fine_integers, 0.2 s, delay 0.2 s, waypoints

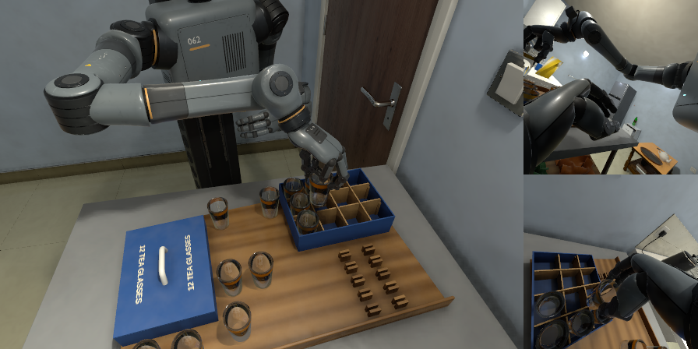R 584 1 186, 0 0 -100, 91 42 0, 42, tips 16 17 123, 26 76 125, 6 75 125, -13 42 57. L 245 -10 148, -42 -89 -15, -76 44 -47, 15, tips 17 -31 123, 25 -63 124, 6 -63 124, -14 -63 121. Camera 916 -343 627, -64 37 -68, 54 84 -5
58378,62,18627,16961,26405,49,4213,1615,1670,12349,2614,7560,12482,560,7506,12464,-1348,4203,5685,24460,-1040,14836,5832,-17829,11683,1521,1660,-3118,12337,2494,-6269,12436,560,-6310,12430,-1404,-6342,12116

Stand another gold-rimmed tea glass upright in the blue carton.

56748,3088,17224,17016,26426,57,2793,1741,3301,12073,2520,6661,12345,560,6657,12258,-1326,4127,5736,24464,-1044,14852,5783,-17838,11646,1562,1647,-3059,12343,2477,-6291,12441,560,-6322,12432,-1458,-6331,12119
